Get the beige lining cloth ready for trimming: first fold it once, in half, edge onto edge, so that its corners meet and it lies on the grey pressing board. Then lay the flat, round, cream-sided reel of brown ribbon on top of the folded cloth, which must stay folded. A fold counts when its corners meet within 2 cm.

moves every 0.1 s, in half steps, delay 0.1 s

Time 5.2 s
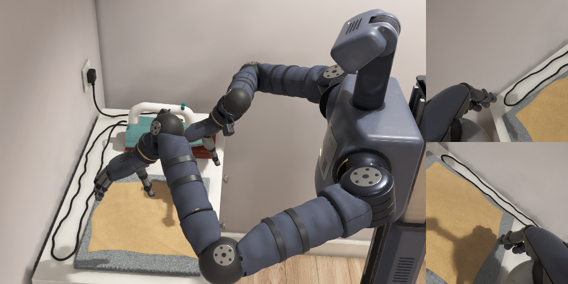C535 R495742567500600500400500506096t515488623i521606624m504606625r487607622l472604602e537714642 L455721509500600500600500495096t515512623i521394624m504394625r487393622l472396602e511706441

Rt500509501i500491501m500491500r500491500l500493504 L518502499t500491501i500509501m500509500r500509500l500507504
R500502500t500511501i500487501m500488500r500488500l500491505 L537504497t500489501i500513501m500512500r500512500l500509505
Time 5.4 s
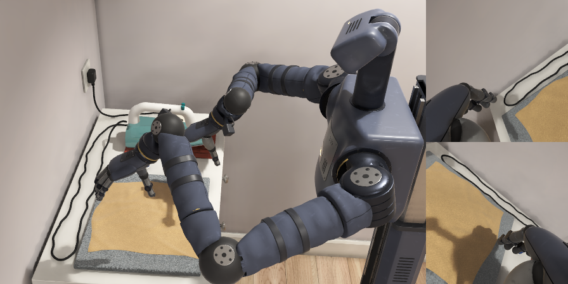C535 R495742567500600500400500506096t515489623i521604625m504606625r487606622l472604602e537714642 L455721509500600500600500495096t515511623i521396625m504394625r488394622l472396602e511706441

R500506500t500515501i500486501m500488500r500488500l501491504 L559510496t500485501i500514501m500512500r500512500l500509504
R501508498t500513500i500488500m500488500r500488500l501490504 L576516497t500487500i500512500m500512500r500512500l501510504
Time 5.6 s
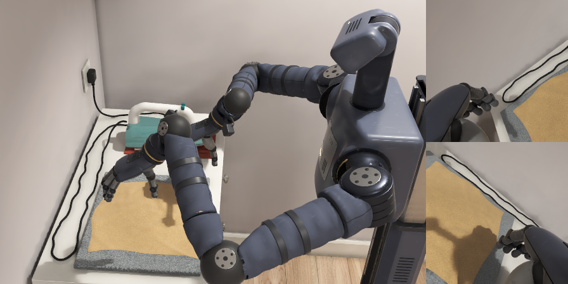C535 R495742567500600500400500506084t515497624i521595625m504597625r488597622l472597606e537715642 L460722509500600500600500495083t515503624i521405625m504403625r488403622l472403606e512707439

R501508498t500513500i500488500m500488500r500488500l500491503 L588524496t500487500i500512500m500512500r500512500l501508503
R500508500500502500500t500513500i500489500m500488500r500488500l500487502 L595530495t500487500i500511500m500512500r500512500l500513502e520508465
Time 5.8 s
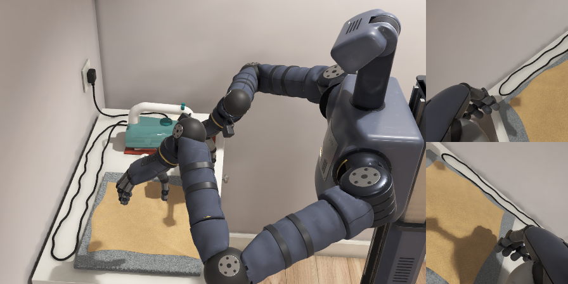C535 R495743567500600500400500506068t515506624i521587626m504590625r488590622l473592608e538715642 L469724508499600500600501495068t515494624i521413626m504410625r488410622l472408608e514709437

R500508500t500513500i500488500m500488500r500488500l500487500 L595542495t500487500i500512500m500512500r500512500l500513501e521500463
R500508500t500511500i500488500m500488500r500488500l500489500 L588554496t500489500i500512500m500512500r500512500e522512470
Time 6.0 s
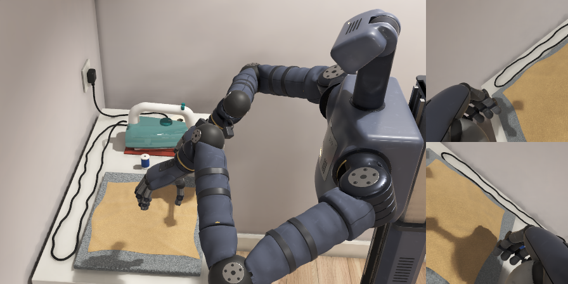C535 R495744567500600500400500507053t515513624i521580626m504582625r488582622l472583610e538716642 L479728508499600500600501495053t515487624i521420626m504418625r488417622l473416610e516711433

R500508500t500509500i500494500m500489500r500490500l500492500 L569564498t500491500i500506500m500511500r500510500l500509499
R500508500t500502500i500495500m500495500r500495500l500495500 L551568499501502498500t500498500i500505500m500505500r500505500l500503499
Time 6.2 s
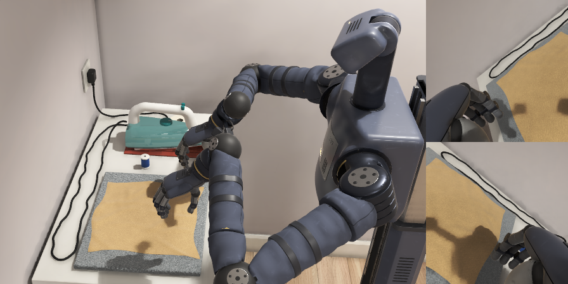C535 R495745567500600500400500507039t515520624i521573626m504575625r488575622l472577609e538716642 L488734507499600500600501495039t515480624i521427626m504425625r488425622l473422610e518712430

R500506500t500502500i500498500m500497500r500497500 L529562498t500498500i500502500m500503500r500503500l500503500
R500504500t500502499i500496499 L513548499t500498499i500504499l500501500
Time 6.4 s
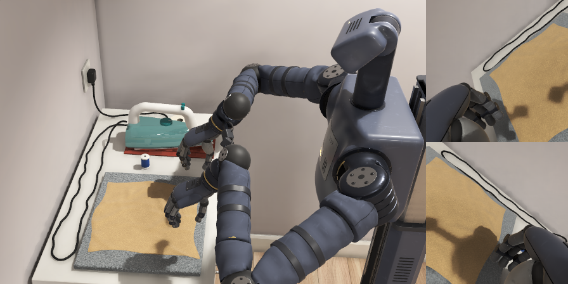C535 R495745567500600500400500507034t515522624i521571626m504571625r488572622l472573609e538716642 L493741507500600500600500494034t515478624i521429626m504429625r488428622l473426609e521716428

Rt500509498i500494499m500497499 L504526500t500491498i500506499m500503499l500502500
Rt500502500i500499500m500499500 Lt500499500i500499500m500501500
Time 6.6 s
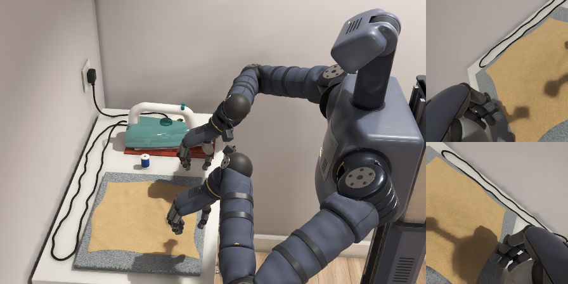C535 R495746567500600500400500507031t515524624i521569625m504570625r488571622l472573609e538716642 L493746507500600500600500494031t515476624i521431625m504430625r488429622l473427609e523718427

R500500500t500499501i500502501 L500500500i500498501
hold
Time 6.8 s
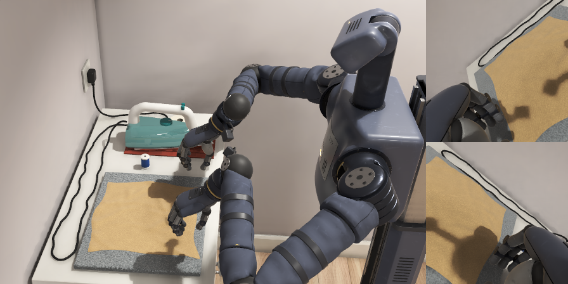C535 R495746567500600500400500507026t515527624i521567625m504569625r488570622l472573609e538716642 L493746507500600500600500494027t515473624i521432625m504431625r488429622l473427609e523719427

R500504500i500502500 L498502499i500499500
R498518499 L496518498
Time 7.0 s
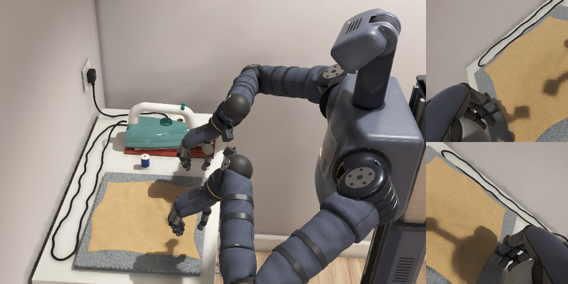C535 R495746567500600500400500507030t515524625i521569626m504570625r488570622l472573609e538716642 L493746507500600500600500494030t515476624i521430626m504431625r488429622l472428609e523719427

R496534498 L495536496
R495546498501498498500 L495548496
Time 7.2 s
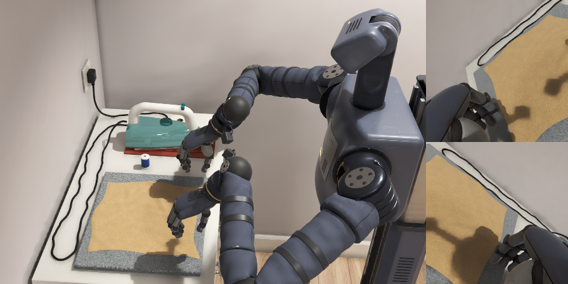C535 R495749567500600500400500507031t515524625i521570625m504570625r488570622l472573609e539717642 L493749507500600500600500494030t515476624i521430625m504431625r488429622l472428609e524720427

R495552498 L495552496
R496552498 L495552498
